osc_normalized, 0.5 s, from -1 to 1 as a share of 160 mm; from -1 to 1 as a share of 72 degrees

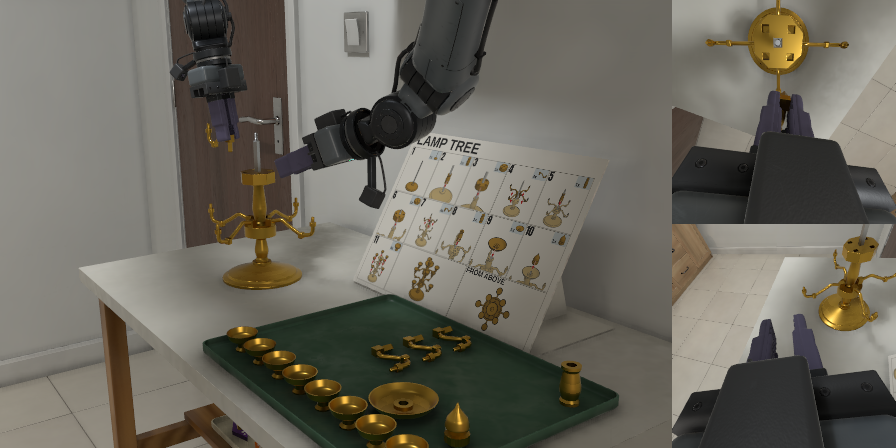R 279 -51 257, -10 92 -38, 99 11 1, 22. L 399 241 268, 0 -21 -98, -100 -2 0, 11. Base. Camera -497 -855 450, 71 66 -25, 67 -74 -2

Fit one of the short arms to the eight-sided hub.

[0.000, 0.000, 0.000, 0.000, 0.000, 0.000, 0.54, 0.187, -0.006, 0.001, 0.002, -0.002, -0.289, 1.00, 0.000, 0.000, 0.000]
